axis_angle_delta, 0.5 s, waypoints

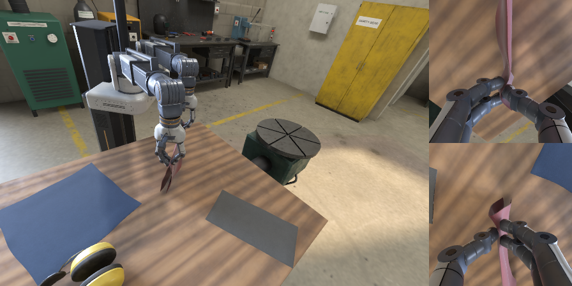R 380 -666 147, 1 0 -100, -100 3 -1, 0, tips 0 -10 146, 12 6 147, -12 5 147. L 383 -426 144, 0 -1 -100, -100 4 0, 0, tips 0 10 145, 12 -3 147, -12 -1 145. Camera 499 -1153 609, 3 80 -60, 99 7 14

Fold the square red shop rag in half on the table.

right position: 3.0 5.0 2.7; rotation: -0.01 0.01 1.00 12.6; thumb: 0.0 3.0 -1.8; index: 0.0 -2.3 -1.3; middle: 0.0 -2.2 -1.2
left position: -2.2 4.6 2.8; rotation: 0.05 0.05 1.00 12.4; thumb: 0.0 -2.6 -1.5; index: 0.0 2.1 -1.2; middle: 0.0 1.8 -1.0
